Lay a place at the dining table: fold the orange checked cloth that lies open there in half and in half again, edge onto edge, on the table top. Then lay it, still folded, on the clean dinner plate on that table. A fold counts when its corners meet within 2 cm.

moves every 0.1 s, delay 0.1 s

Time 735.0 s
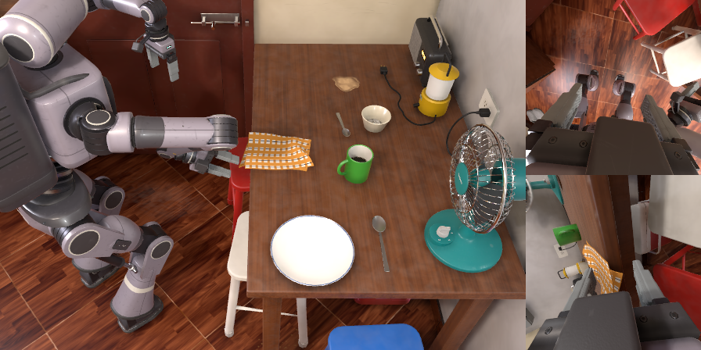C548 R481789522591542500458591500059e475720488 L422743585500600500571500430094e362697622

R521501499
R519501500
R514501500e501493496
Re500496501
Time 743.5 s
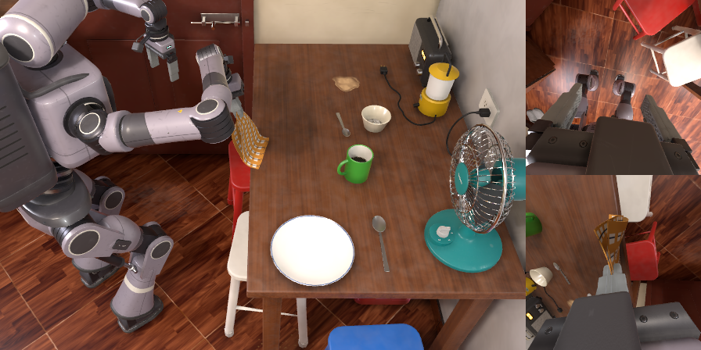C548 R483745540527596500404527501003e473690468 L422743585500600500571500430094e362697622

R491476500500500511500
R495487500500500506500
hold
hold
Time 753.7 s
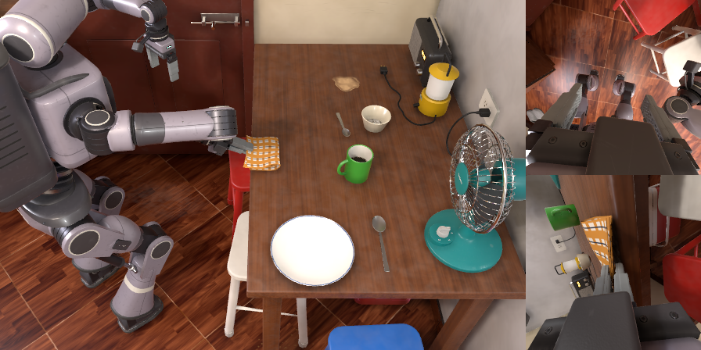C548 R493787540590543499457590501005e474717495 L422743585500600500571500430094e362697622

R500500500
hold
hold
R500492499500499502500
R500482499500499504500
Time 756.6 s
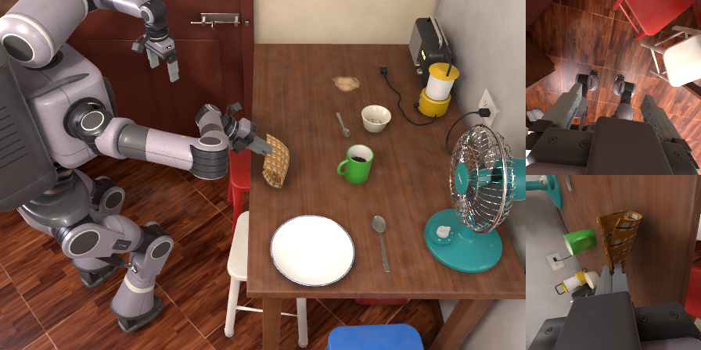C548 R509766515580560498440580502005e470707450 L422743585500600500571500430094e362697622

R519499453
R519498453500502500500
R519498452500503500500
R519498453500503499500
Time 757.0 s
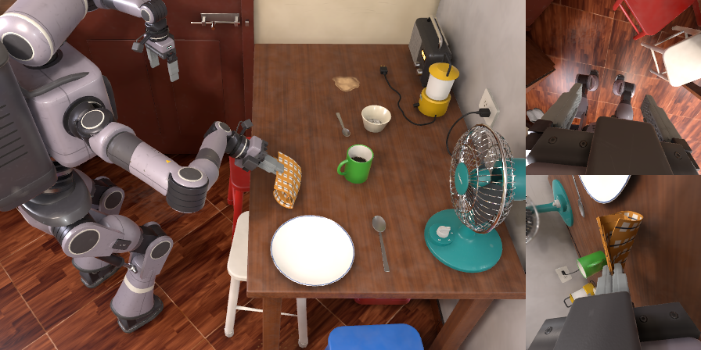C548 R517765495581559495441581504005e458711430 L422743585500600500571500430094e362696622

R519498453500502499500e468511472
R518499453500502499500e469511476
R518499452500502499500e472509481
R518503453500502500500e476505485
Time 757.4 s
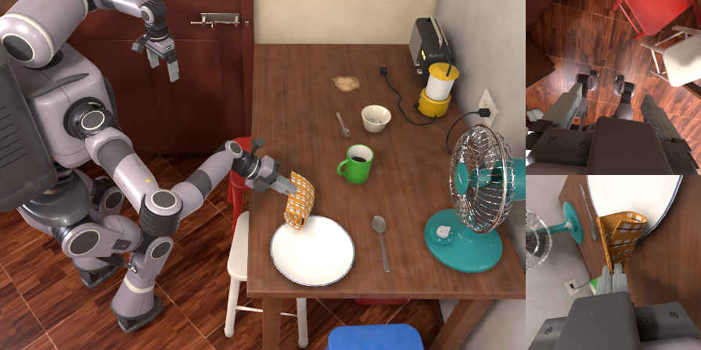C548 R525764474581558492442581506005e445716418 L422743584500600500571500430094e362697622

R516508453500502500500e479504488
R513514455
R509522458
R501529469
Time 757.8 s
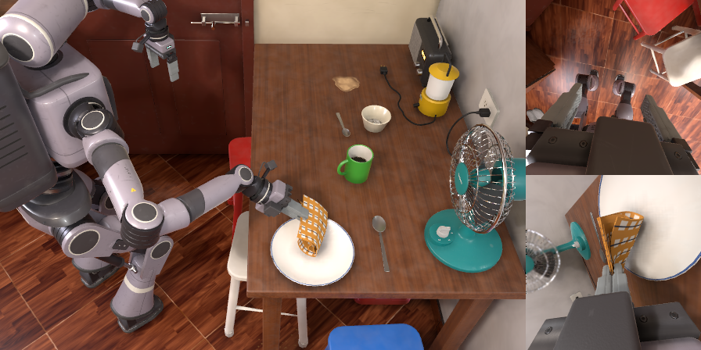C548 R532768454581558490443582507005e436717413 L422743584500600500571500430094e362697622

R493533480e490513497
R491527491e486527498
R493518496e480543501
R495512502e480545504
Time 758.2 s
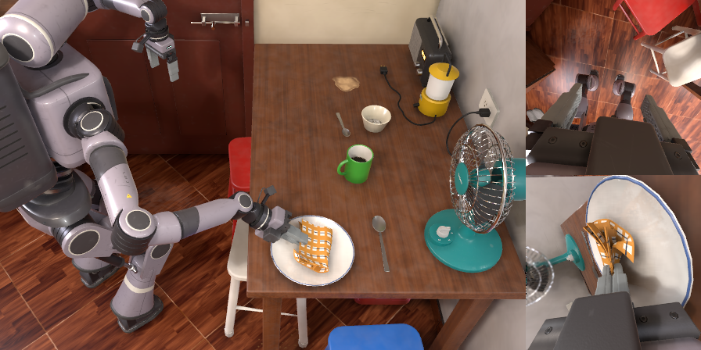C548 R531780444581557490443582507005e431723411 L422743585500600500571500430094e362697622

R497508504e489527504
Re497509502
hold
hold
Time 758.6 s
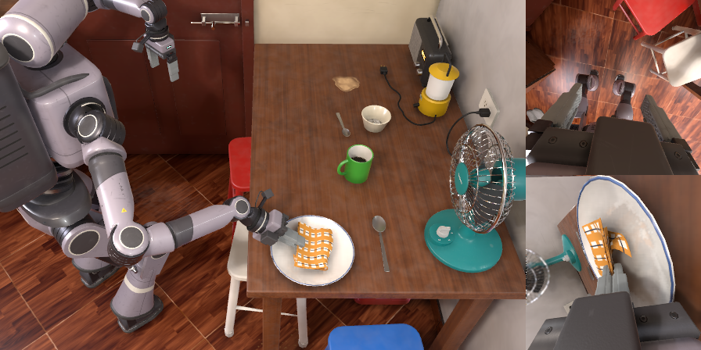C548 R530783445581558490443582507005e426736413 L422743585500600500571500430094e362697622

hold
hold
R502489500
R504478500
R508474499
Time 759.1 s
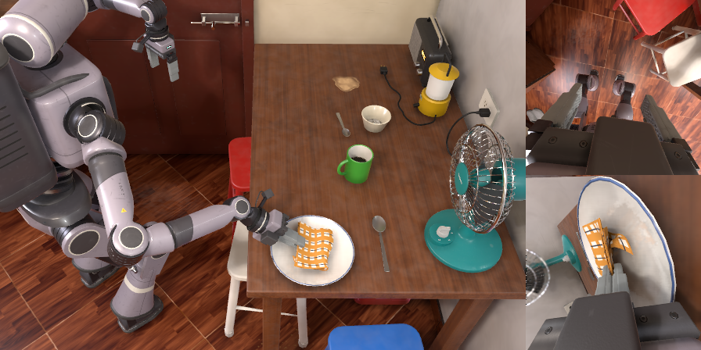C548 R530782445581558490443582507005e426735412 L422743585500600500571500430094e362697622

R513475499
R518478498
R520481497
R520483497
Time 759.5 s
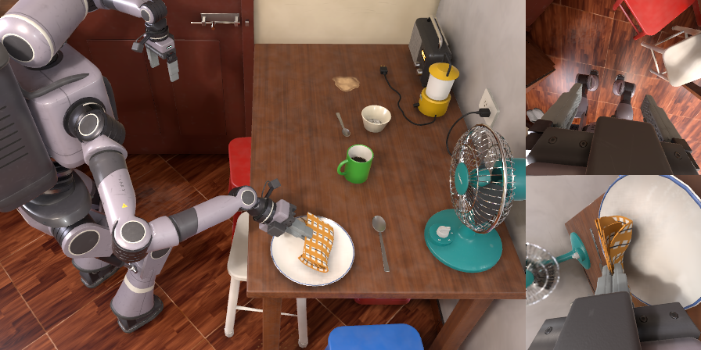C548 R535771444581558490443582507005e430730412 L422743585500600500571500430094e362697622

R517485498
R510491499
hold
hold
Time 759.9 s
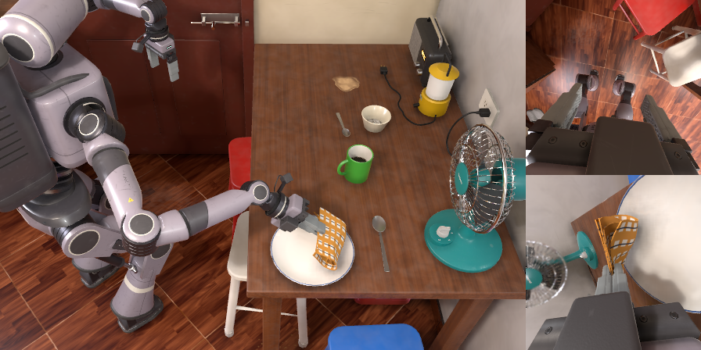C548 R542765444581558490443582507005e435726414 L422743585500600500571500430094e362697622

hold
R500500500
hold
hold
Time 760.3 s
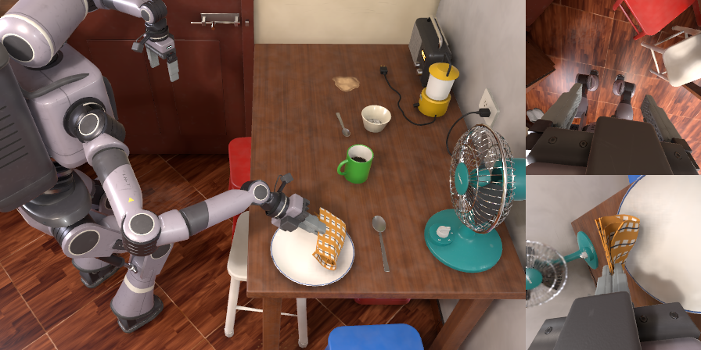C548 R542765444581558490443582507005e435726414 L422743585500600500571500430094e362697622

hold
hold
hold
hold
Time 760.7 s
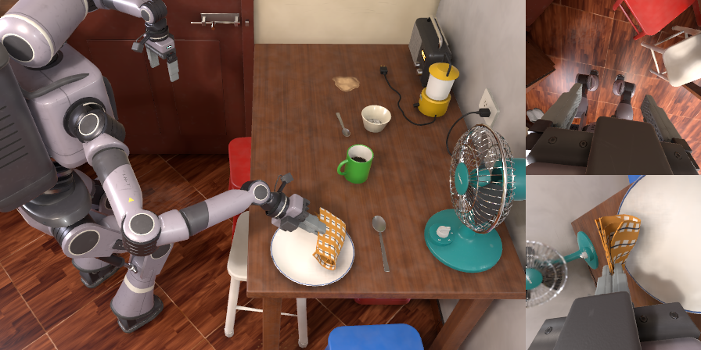C548 R542765443581558490443582507005e435726414 L422743585500600500571500430094e362697622

hold
hold
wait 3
R500501500
R499508499e498505500
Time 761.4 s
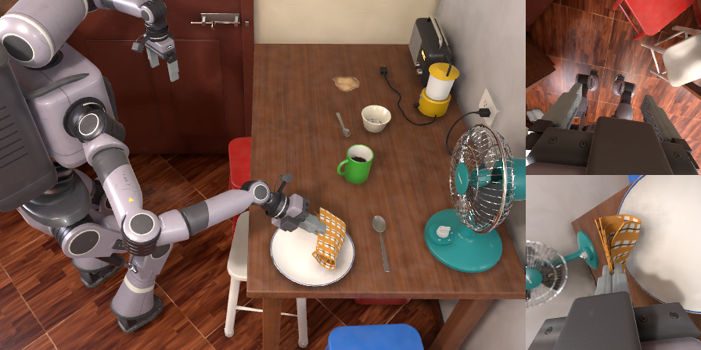C548 R542765444581558490443582507005e435726414 L422743585500600500571500430094e362697622

R497515499
R494516500
R490515502
R487514502
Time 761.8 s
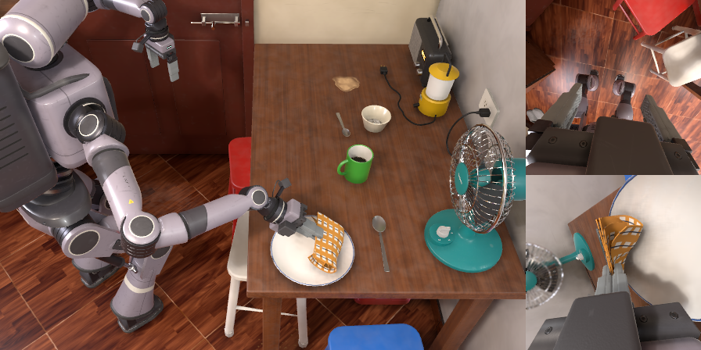C548 R540771443581558490443582507005e434728414 L422743585500600500571500430094e362697622

R486513501
R486512502
R486512502e488509498
R486513502
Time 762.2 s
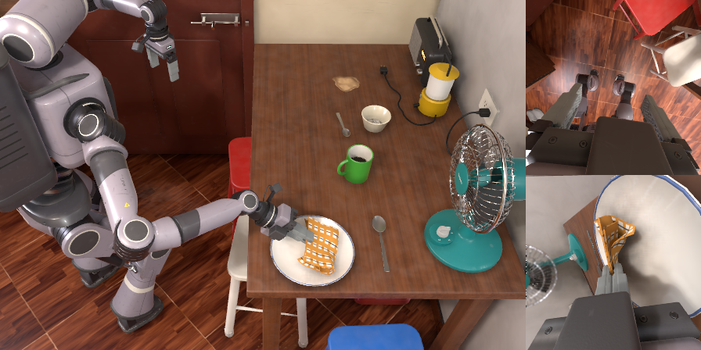C548 R534776444581558490443582507005e430730413 L422743585500600500571500430094e362697622

R487514501
R489513502e490509499
R491512501e488519503
R495508501e490518503
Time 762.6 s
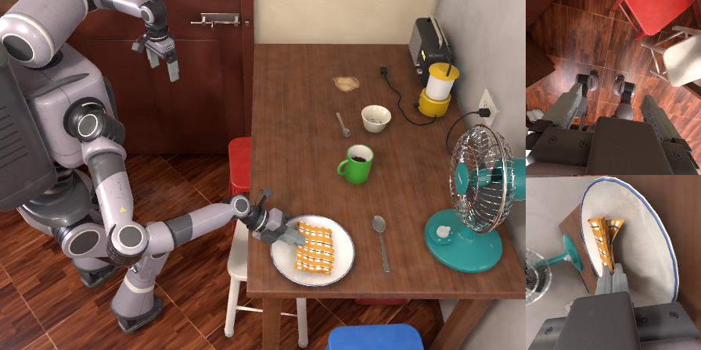C548 R529782445581558490443582507005e426734412 L422743585500600500571500430094e362697622

R498503501
hold
hold
R500499500501500500512
R499497500
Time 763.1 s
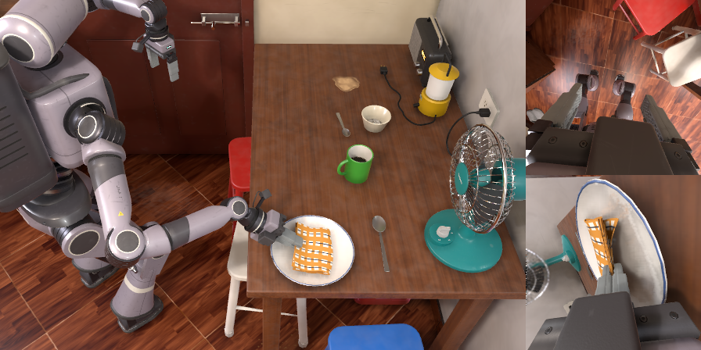C548 R528783445581558490443582507005e423739413 L422743585500600500571500430094e362697622

R490493501
R481488502
R475480503
R474474504500500500524
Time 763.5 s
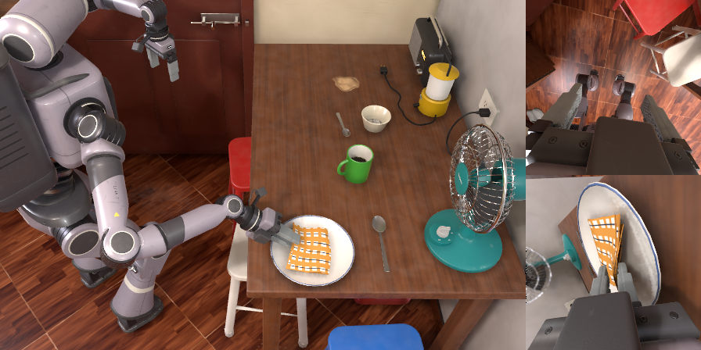C548 R524780445581558490443582508017e420738412 L422743585500600500571500430094e362697622

R475470503e480493494
R477467503500500500528e481494495
R478467503e484492496
R480469503499500500516e486492496
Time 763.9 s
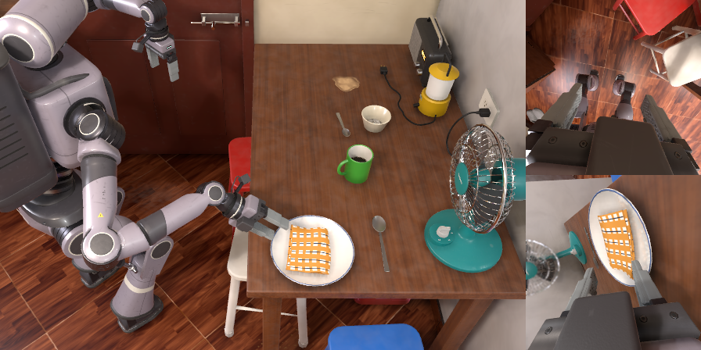C548 R513768447581558490443582508068e411735409 L422743585500600500571500430094e362697622

R484474502e489494497
R488480501e492496498
R493490500
R498497500
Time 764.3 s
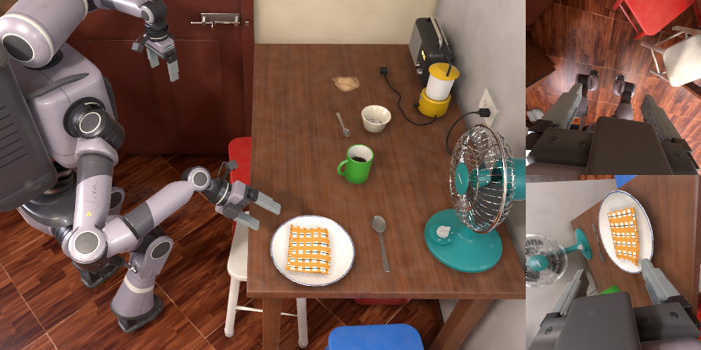C548 R506756448581557490443582507084e406732407 L422743584500600500571500430094e362697622

hold
hold
hold
hold
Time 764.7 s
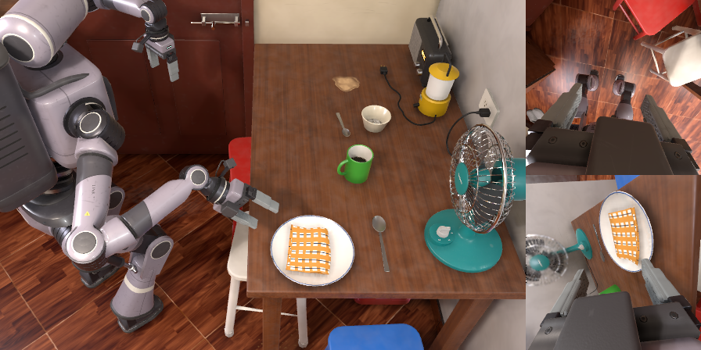C548 R505756448581558490443582507084e405732407 L422743585500600500571500430094e362697622

hold
hold
hold
hold
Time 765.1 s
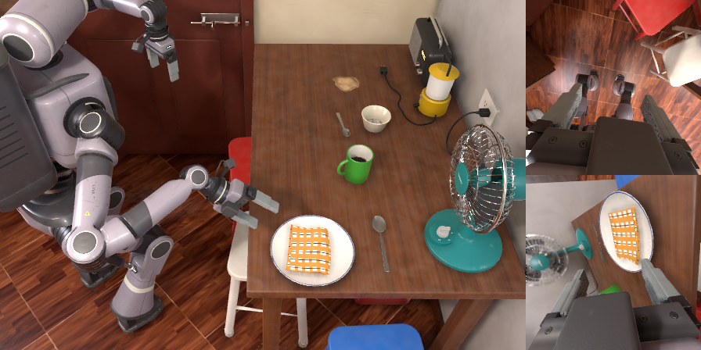C548 R505756448581557490443582507084e405732407 L422743585500600500571500430094e362697622

done
